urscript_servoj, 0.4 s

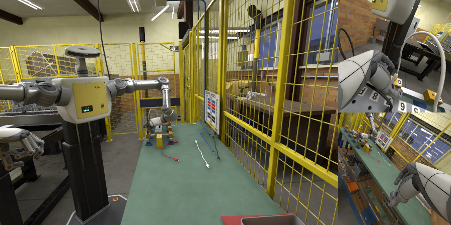R joints 51 98 -53 95 152 -61 -73, 549 -450 1128, 11 28 -96, 34 89 30, 12, tips 16 31 122, 18 71 124, 7 47 80, -11 43 72. L joints 47 86 -79 122 131 -89 -59, 221 400 956, -75 28 -60, 37 93 -3, 46, tips 12 -8 134, 16 -94 135, 7 -47 79, -11 -43 71. Torso joints 793. Base. Camera 1175 -564 1369, -60 77 -22, 80 60 -4
servoj([0.8951, 1.7034, -0.9183, 1.6573, 2.6482, -1.0663, -1.2716]) # right
rq_move(224) # right
set_thumb([0.016, 0.031, 0.122]) # right
set_index([0.018, 0.071, 0.124]) # right
set_middle([0.007, 0.047, 0.080]) # right
set_ring([-0.011, 0.043, 0.072]) # right
servoj([0.8185, 1.4970, -1.3735, 2.1305, 2.2807, -1.5536, -1.0355]) # left
rq_move(141) # left
set_thumb([0.012, -0.008, 0.134]) # left
set_index([0.016, -0.094, 0.135]) # left
set_middle([0.007, -0.047, 0.079]) # left
set_ring([-0.011, -0.043, 0.071]) # left
set_torso([0.793])
set_base([0.000, 0.000, 0.0000])

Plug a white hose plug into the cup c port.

rq_move(225) # right
set_thumb([0.016, 0.030, 0.122]) # right
set_ring([-0.011, 0.044, 0.071]) # right
servoj([0.8623, 1.4894, -1.3455, 2.1167, 2.3300, -1.5946, -1.0032]) # left
set_thumb([0.012, -0.008, 0.133]) # left
set_index([0.016, -0.094, 0.134]) # left
set_middle([0.007, -0.048, 0.080]) # left
set_base([0.000, 0.000, -0.0003])
